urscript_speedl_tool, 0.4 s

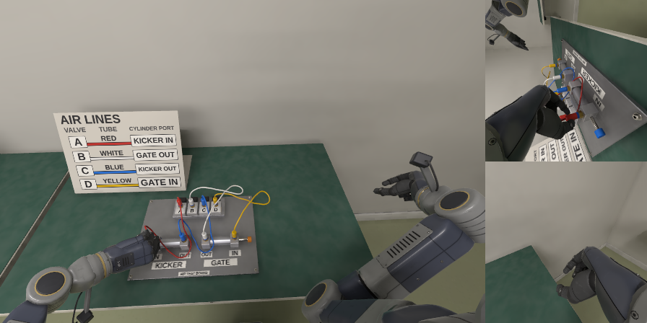R 384 483 350, -35 82 45, 79 0 61, 14, tips 15 27 125, 15 67 126, 7 44 74, -10 40 66, -21 39 60. L -267 617 259, -4 61 79, -100 0 -4, 5, tips 16 -33 124, 15 -61 126, 6 -45 63, -10 -43 56, -22 -42 51. Base. Camera 696, 0 74 68, 100 0 0

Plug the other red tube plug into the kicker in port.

speedl(in_tool([0.000, 0.000, 0.000, 0.00, 0.00, 0.00]), a=5) # right
rq_move(219) # right
set_thumb([0.000, 0.000, 0.000]) # right
set_index([0.000, 0.000, 0.000]) # right
set_middle([0.000, 0.000, 0.000]) # right
set_ring([0.000, 0.000, 0.000]) # right
set_little([0.000, 0.000, 0.000]) # right
speedl(in_tool([-0.004, 0.000, -0.078, 0.00, 0.00, 0.00]), a=5) # left
rq_move(225) # left
set_thumb([-0.003, 0.009, 0.000]) # left
set_index([0.000, -0.009, 0.000]) # left
set_middle([0.000, 0.002, 0.015]) # left
set_ring([0.000, 0.003, 0.013]) # left
set_little([0.000, 0.004, 0.011]) # left
set_base([0.000, 0.000, 0.000])
